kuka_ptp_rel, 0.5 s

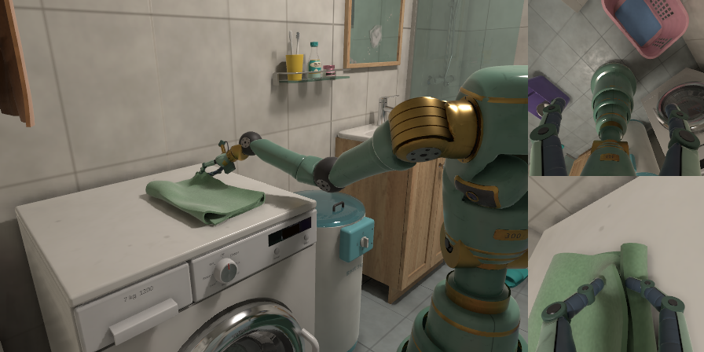R joints -43 24 127 61 46 -53 104, -303 -651 892, -17 -83 -54, -74 47 -48, 18, tips 0 -16 95, 0 13 95. L joints 100 18 -69 101 -82 111 -4, 358 -4 1022, 0 0 -100, 0 -100 0, 83, tips 0 50 96, 0 -49 97. Torso joints 311. Camera 711 -394 1204, -95 -8 -30, -7 100 -3

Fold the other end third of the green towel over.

R: PTP_REL {A1 0.37, A2 0.94, A3 -1.01, A4 -0.95, A5 -1.35, A6 0.95, A7 0.44}
R: GRIP(7.4)
R: SET_thumb({thumb_x 0.0, thumb_y 5.2, thumb_z 0.6})
R: SET_index({index_x 0.0, index_y -4.8, index_z 1.2})
